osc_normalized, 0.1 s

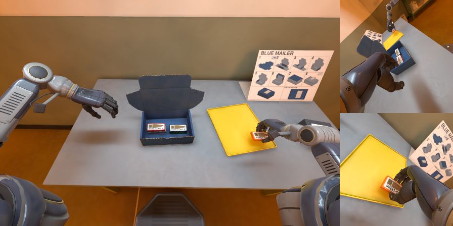R 415 -445 73, 0 0 -100, 100 0 0, 39, tips 16 19 124, 21 72 125, 4 72 125, -12 72 122, -28 67 109. L 438 267 203, 0 -14 -99, -2 99 -14, 51, tips 15 -14 124, 21 -80 125, 4 -81 125, -12 -81 122, -28 -83 109. Base. Head 0 53. Camera 107 -1 656, 60 0 -80, 0 -100 0

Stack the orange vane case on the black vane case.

[-0.010, 0.124, 0.083, 0.001, 0.000, 0.014, 0.50, 0.000, 0.000, 0.000, 0.000, 0.000, 0.000, 0.000, 0.000, 0.000, 0.000, 0.000, 0.000, 0.000, 0.000, 0.000, 0.000, 0.000, 0.000, 0.000, 0.000, 0.000, -0.08, 0.000, 0.000, 0.000, 0.000, 0.000, 0.000, 0.000, 0.000, 0.000, 0.000, 0.000, 0.000, 0.000, 0.000, 0.000, 0.000, 0.000, 0.000, 0.000, 0.000]
